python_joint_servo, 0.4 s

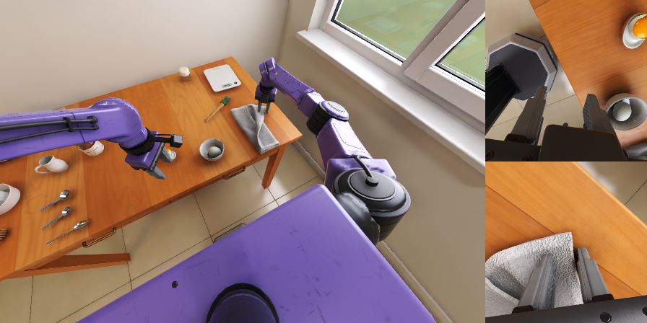R joints 65 41 119 47 36 103 12, 624 -432 776, 0 0 -100, -67 -74 0, 30. L joints 142 20 44 115 -29 -68 134, 418 80 942, 0 0 -100, 81 -58 0, 47. Torso joints 692. Camera 107 -31 1389, 42 -23 -88, -47 -88 0
right.servo_j([1.137, 0.711, 2.071, 0.815, 0.631, 1.800, 0.208])
right.gripper.move(0.030)
left.servo_j([2.477, 0.350, 0.774, 2.000, -0.507, -1.180, 2.343])
left.gripper.move(0.047)
torso.move(0.692)

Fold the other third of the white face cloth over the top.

right.servo_j([1.133, 0.710, 2.073, 0.811, 0.633, 1.792, 0.209])
right.gripper.move(0.000)
left.servo_j([2.475, 0.348, 0.774, 1.998, -0.506, -1.181, 2.343])
